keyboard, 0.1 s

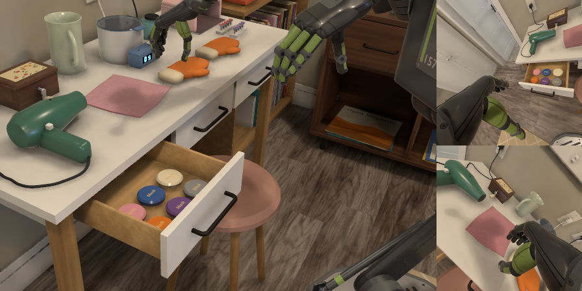R -91 467 1106, 1 100 0, -96 1 26, 53, tips 15 14 125, 21 81 126, 4 82 125, -12 82 122, -27 84 110. L 170 321 728, 0 100 0, 96 0 28, 96, tips 15 12 123, 21 -106 124, 4 -106 125, -13 -107 122, -28 -104 102. Camera 706, 3 55 83, 100 -5 0

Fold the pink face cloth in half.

R> a23 f9 e1
